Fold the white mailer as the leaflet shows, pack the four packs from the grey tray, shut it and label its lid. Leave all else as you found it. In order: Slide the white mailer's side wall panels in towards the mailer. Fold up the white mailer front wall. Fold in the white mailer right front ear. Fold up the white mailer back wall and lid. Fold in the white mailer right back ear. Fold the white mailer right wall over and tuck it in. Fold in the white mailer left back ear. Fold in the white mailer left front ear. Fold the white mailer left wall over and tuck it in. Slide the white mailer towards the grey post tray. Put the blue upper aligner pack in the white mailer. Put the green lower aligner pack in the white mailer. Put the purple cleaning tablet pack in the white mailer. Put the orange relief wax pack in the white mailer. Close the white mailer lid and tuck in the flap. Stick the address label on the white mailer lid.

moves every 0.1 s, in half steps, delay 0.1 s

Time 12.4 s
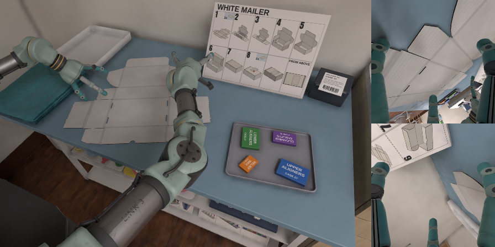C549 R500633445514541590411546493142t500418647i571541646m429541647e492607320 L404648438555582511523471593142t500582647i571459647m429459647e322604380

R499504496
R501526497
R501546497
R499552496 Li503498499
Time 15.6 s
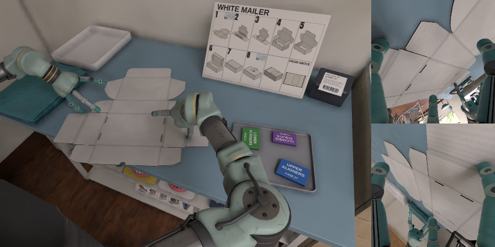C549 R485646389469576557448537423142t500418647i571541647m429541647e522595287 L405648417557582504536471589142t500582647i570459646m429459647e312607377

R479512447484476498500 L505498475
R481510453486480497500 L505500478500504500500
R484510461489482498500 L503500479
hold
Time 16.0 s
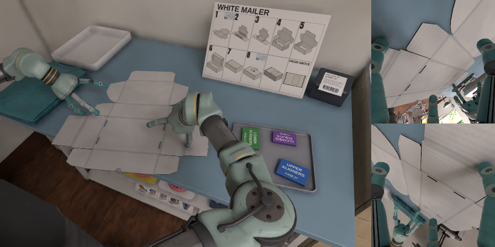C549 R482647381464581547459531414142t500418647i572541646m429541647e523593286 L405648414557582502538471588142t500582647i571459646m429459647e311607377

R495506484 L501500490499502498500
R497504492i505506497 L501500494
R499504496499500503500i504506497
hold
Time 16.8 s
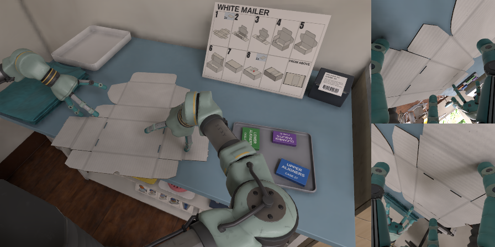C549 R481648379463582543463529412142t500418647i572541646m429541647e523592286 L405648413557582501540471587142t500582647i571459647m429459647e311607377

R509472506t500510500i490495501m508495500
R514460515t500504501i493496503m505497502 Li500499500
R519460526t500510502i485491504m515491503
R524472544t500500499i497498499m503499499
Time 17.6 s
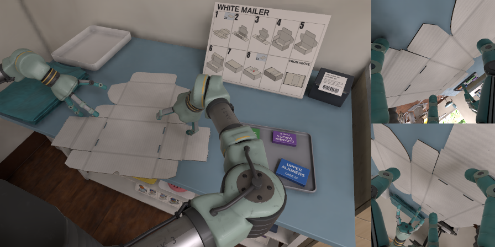C549 R488642389462582543462528412109t500436647i554531647m447531647e520590292 L405648413557582501540471587142t500582647i572459647m429459647e311607377

R538512587t500508500i489494500m511494500
R535530575t500507500i490494500m510494500
R527550556t500507500i496497500m504498500
R516560532t500507500i496497500m504498500
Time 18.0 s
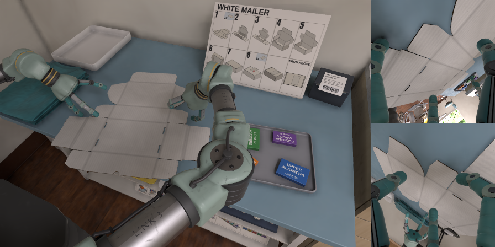C549 R493645403461582543462528412084t500446646i542524647m459524646e511591305 L405648413557582501540471587142t500582647i571459647m429459647e311607377

R509556513t500508500
R502540503t500501500i493496499m507496499
R500520493t500501500i499500500m501499500
R496506476t500505500i495497500m505497500
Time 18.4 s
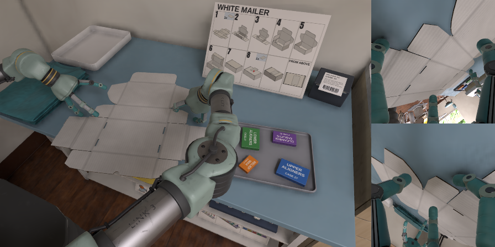C549 R495653406462582543462528412073t500452647i537521646m463521646e506596311 L405648413557582501540471587142t500582647i571459647m429459647e311607377

R493500459t500503500i502501500m498501500
R493498449t500502500i502501500m498501500
R491498446
R490496442
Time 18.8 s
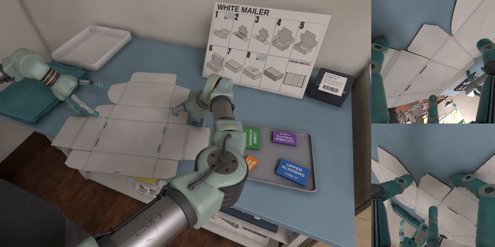C549 R494654401462582543462529412072t500455647i538521646m462522646e510597306 L405648413557582501540471587142t500582647i571459647m429459647e311607377

R486498435
R484498429i502502500
R482498426
R481498424i502503501
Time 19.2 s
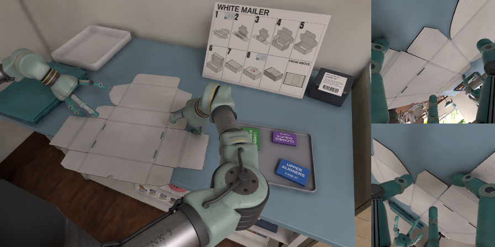C549 R493654392462582543462529412072t500455647i538521646m462522646e516597297 L405648413557582501540471587142t500582647i571459647m429459647e311607377

R479498425i502503501
R476498427i502503501
R475498433
R476498442
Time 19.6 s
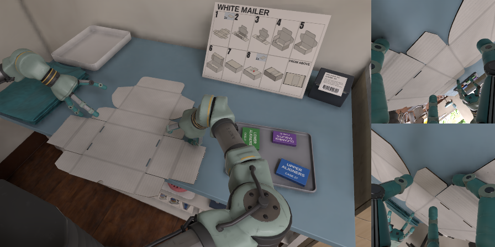C549 R490654381462582543462529412073t500455647i538522647m462522646e522596287 L405648413557582501540471587142t500582647i571459647m429459647e311607377

R480498451i502503500
hold
R492498481
hold
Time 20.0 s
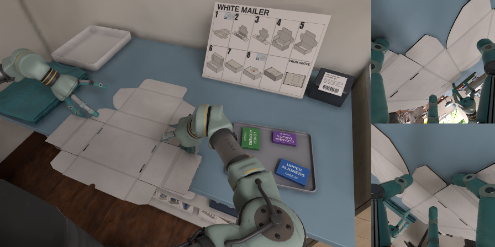C549 R487654374462582543462529412073t500455647i539522647m462522646e525596280 L405648413557582501540471587142t500582647i571459647m429459647e311607377

R498498497
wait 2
Li499499501
R498496497t500506500i496498500m505497500 L502494496499496498500t500498501i497501501m502501501
R498486494t500509500i493496500m507496500 L507482493494482502500t500494502i493504503m507504503
R498476489t500508498i489493498m510494498 L514466488489468502500t500491503i488507504m512507504
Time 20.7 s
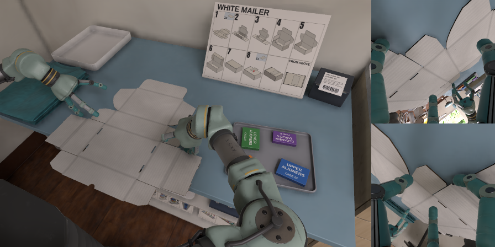C549 R487654373462582543462529412071t500457647i538522647m463522646e525596279 L405648413557582501539471587142t500582647i571459647m429459647e311607377

R498466487t500517495i477486492m522487493 L519450485487458506500t500491503i488507504m512507504
R497462478499504506500t500500501i500500501m500500501 L523448480484448508500t500489502i485509503m515508503
R493460457492512517500t500504502i499500502m501500502 L530462469479430512500t500507497i509495496m492495496
R488464434486520533500t500507502i496498503m504498503 L537480461473414513500t500502496i506497495m495497495
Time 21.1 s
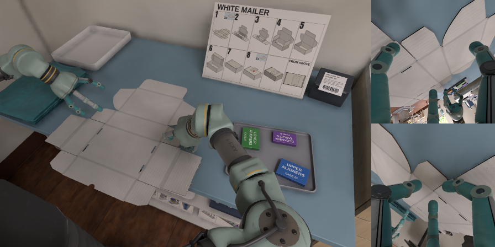C549 R487650372462582543462528412037t500471644i522513643m478512643e526594278 L408643411554584507523478595118t500570650i556467652m443467651e313604378

R481476409480530549500t500511500i491495501 L543498453469400515500t500495497i502499496m498499496
R477492393476536561500t500511500i490494500m510494500e519518401 L545508449467394515500t500488499i495503498m505503498
R475502385473542568500t500506498i493496497m507496497 L547514448468392516500t500487499i492504499m508505499
R473508382471542572500t500500501i499499500m501500500 L549514447468392516500t500490499i492505499m509505499
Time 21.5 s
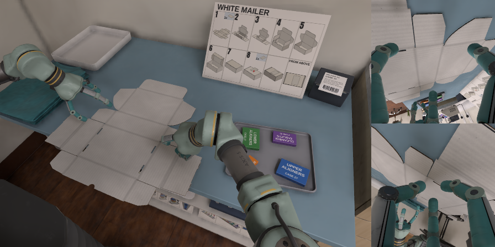C549 R484646360451576542446511417026t500479646i518511647m482511646e529595267 L413642405542590516478493597118t500566647i559466647m442466647e321603381

R470508381471544572500t500503501i497498501m503498501 L547514448466392518500t500495500i491505500m510506500
R470510381471542572500m501499502 L548516449466392518500t500497500i491505500m505503500e616484510
R470510381470544570500t500505500i496498500m503498500 L546518450466392518500t500496500i496502500m505503500e611474506
R468514382471542572500t500506500i495497500m505497500 L546518450468392516500m502501500e613476500
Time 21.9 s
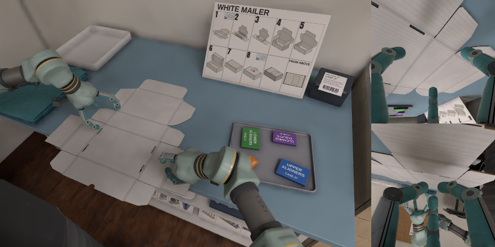C549 R480647343435561545431476432018t500483647i514508647m485508647e530598248 L420645398523596518429504570096t500557646i548472647m452472647e338602383

R466520386472540574500t500506500i495497500 L546520450466392518500t500493500i485509498m517510498
R467536395476536576500t500506500i495497500m504497500 L543530453468396516500t500499500i498501500m502501500
R467562414482530579500t500506500i495497500m505497500 L536554460473412513500t500499500
R470592436492524582500t500506500i495497500m505497500 L525574469478432510500
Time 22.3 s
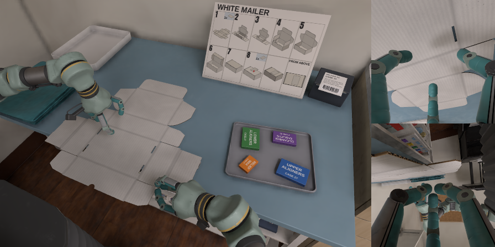C549 R475650325425541552435441453005t500490647i509505647m490506647e528598230 L427648390506599509402504520078t500551646i539477646m462478646e354599382

R472620461503518582500m505497500 L514576481487458506500m497498500
R464634485515514581500t500507496i491495495m508495495 L506560491
R439622509523512576500t500513493i484491490m515492491 L501536497
R410596528527512566500t500519488i476486482m523487483e412688567
